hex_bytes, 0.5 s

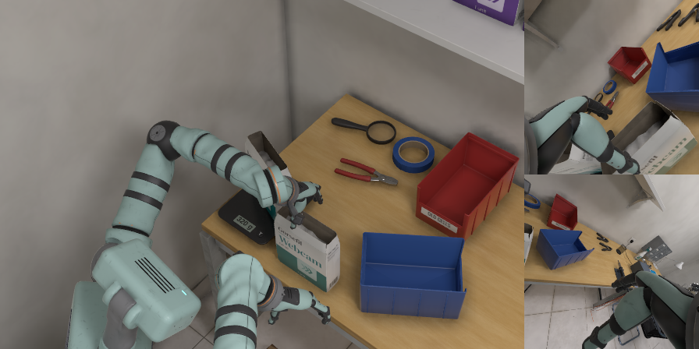R -25 1342 775, 0 100 0, 100 0 6, 81, tips 13 -10 103, 18 89 104, 3 89 105. L 0 1449 1110, 0 100 0, -66 0 -76, 79, tips 13 6 104, 17 -86 105, 4 -85 106. Camera 1674, -5 76 65, 100 7 0

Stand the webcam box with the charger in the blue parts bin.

8017FE7FF8008008000008008008008008008008008008008148249D17EBB4D84B045800800800800800800800800800
